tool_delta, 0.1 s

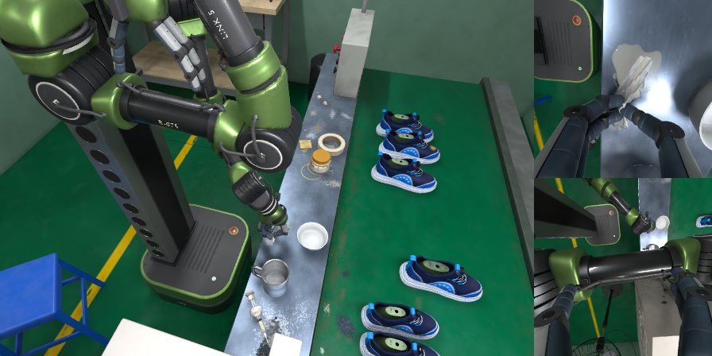R -186 281 468, 0 100 0, 96 0 -29, 126, tips 0 -75 146, 12 74 147, -12 74 147. L 9 916 524, 1 100 -1, 96 -1 -29, 0, tips 0 5 142, 12 -6 144, -12 -6 144. Camera 1680, -1 77 64, 100 1 0

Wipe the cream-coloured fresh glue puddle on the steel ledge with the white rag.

R499501500 L498506505500500500500t500487494i500511495m500511495
